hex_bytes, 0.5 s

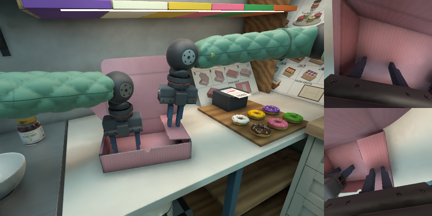R 26 266 482, -13 99 -3, 97 13 18, 17. L -127 340 447, 0 100 0, 98 0 20, 59. Base. Camera 354, -2 40 91, 100 4 0

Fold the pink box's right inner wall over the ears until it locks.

80580081C62D80B802F038017F880F80080080075A800800800
